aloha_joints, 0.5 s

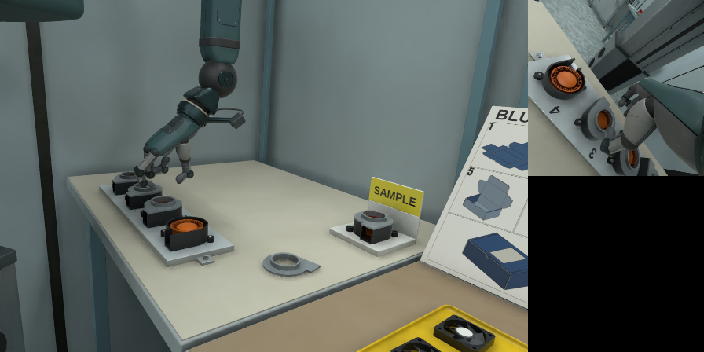R joints 38 67 114 35 166, 248 -157 77, 8 12 -99, -89 46 -2, 31, tips 15 16 108, 15 79 109, 6 44 67. Torso joints 914. Base. Camera -354 -562 286, 92 31 -24, 33 -94 5
[0.669, 1.177, 1.990, 0.619, 2.897, 0.32, 0.015, 0.016, 0.108, 0.015, 0.079, 0.109, 0.006, 0.044, 0.067, 0.914, 0.000, 0.000, 0.000]

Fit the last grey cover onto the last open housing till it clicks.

[0.967, 0.977, 2.246, 0.181, 2.331, 0.33, 0.015, 0.015, 0.108, 0.015, 0.079, 0.109, 0.006, 0.044, 0.073, 0.913, 0.000, 0.000, 0.000]
